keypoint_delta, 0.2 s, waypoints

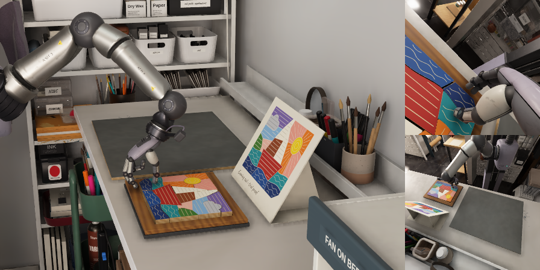R -143 635 1519, 12 99 -1, -97 11 -20, 36, tips 13 15 105, 20 63 106, 5 63 105, -8 34 55. Base. Camera 675, 0 32 95, 100 0 0

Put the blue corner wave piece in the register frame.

R500500501504499500495500498t500500500i500501500m500502500r500500500 B500500500
